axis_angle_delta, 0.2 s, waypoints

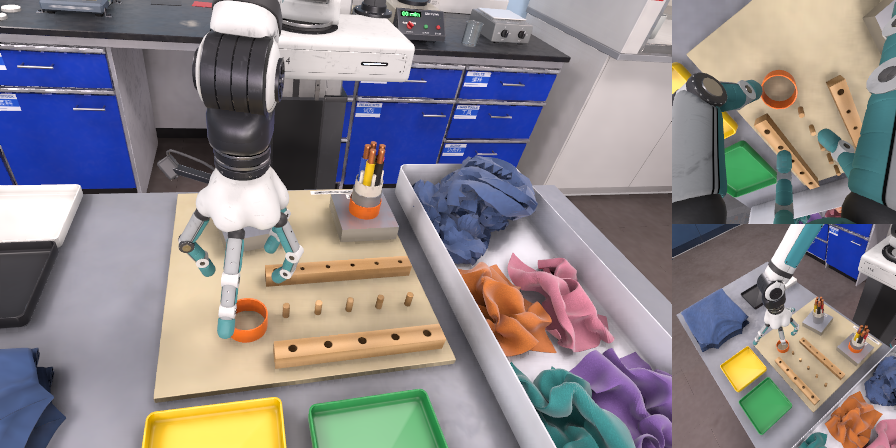R 581 -145 137, -1 0 -100, -9 100 0, 77, tips 0 -46 147, 113 -36 129, 27 38 147, -27 38 147, -113 -36 129. Camera 995 -156 548, -74 23 -63, 21 97 11

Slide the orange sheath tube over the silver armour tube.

position: 0.7 -0.2 -3.0; rotation: -0.19 -0.93 -0.32 0.4; gripper: 7.7; thumb: 0.0 0.0 0.0; index: -0.1 0.0 0.0; middle: 0.0 0.0 0.0; ring: 0.0 -0.1 0.0; little: 0.0 0.0 0.0
